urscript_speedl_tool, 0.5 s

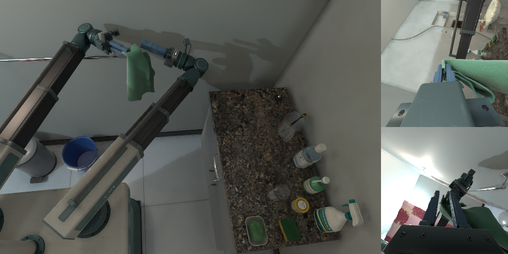R -130 720 711, -94 -25 23, -17 93 34, 26. L -195 729 675, 79 -21 -58, 2 95 -32, 8. Camera 2075, 7 90 44, 100 -7 0

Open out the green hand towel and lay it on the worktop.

speedl(in_tool([-0.037, -0.003, 0.041, 0.03, -0.04, 0.00]), a=5) # right
rq_move(186) # right
speedl(in_tool([0.000, 0.000, 0.000, 0.00, 0.00, 0.00]), a=5) # left
rq_move(242) # left
